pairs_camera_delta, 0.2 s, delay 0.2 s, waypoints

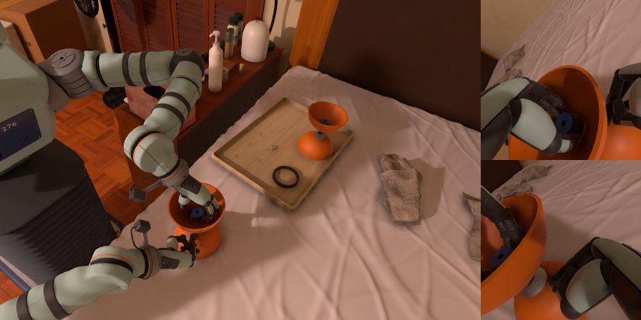R -118 187 675, 17 -33 93, 83 55 4, 0, tips 18 37 67, 14 40 104, 5 37 62. L -99 125 655, -9 68 73, -98 -20 7, 34, tips 13 -16 104, 18 -63 105, 3 -63 105. Base. Camera 687, 9 -67 -74

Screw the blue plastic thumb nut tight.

R: position x=+1 y=+3 z=+8 rotation rx=-0.7 ry=-0.3 rz=+0.4 grip=+1 thumb thumb_x=+1 thumb_y=+1 thumb_z=+1 index index_x=-4 index_y=+24 index_z=+3 middle middle_x=+0 middle_y=+0 middle_z=+0 | L: rotation rx=+0.4 ry=+0.7 rz=+0.7 grip=-10 thumb thumb_x=+0 thumb_y=-6 thumb_z=+0 index index_x=+0 index_y=+4 index_z=+0 middle middle_x=+0 middle_y=+4 middle_z=+0 | base forward=+0 left=+0 turn_left=+0.0
